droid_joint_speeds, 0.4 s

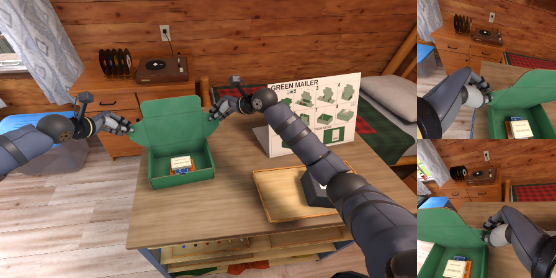R joints 42 33 -31 90 54 -59 56, 663 -146 187, 10 71 -70, 98 -20 -7, 3, tips 15 37 125, 21 53 126, 4 56 125, -12 57 122, -28 58 109. L joints 75 49 -86 90 68 -30 79, 662 146 187, 10 -72 -69, -97 -21 8, 2, tips 15 -37 125, 21 -53 126, 4 -54 126, -13 -55 122, -28 -58 109. Torso joints 760. Base. Head -12 46. Camera 129 -17 633, 68 -15 -72, -22 -98 0

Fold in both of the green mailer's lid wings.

[0.00, -0.01, -0.01, 0.00, -0.01, 0.00, 0.01, 1.00, 0.004, 0.022, -0.008, -0.002, -0.014, -0.005, 0.000, -0.001, -0.002, 0.000, 0.003, -0.001, -0.001, -0.015, 0.000, 0.00, -0.01, 0.00, 0.00, -0.01, 0.00, 0.01, 1.00, 0.004, -0.029, -0.010, 0.000, 0.010, -0.005, 0.000, 0.002, -0.003, -0.001, 0.005, -0.002, 0.002, 0.016, 0.000, 0.000, 0.000, 0.000, 0.000, 0.00, 0.00]
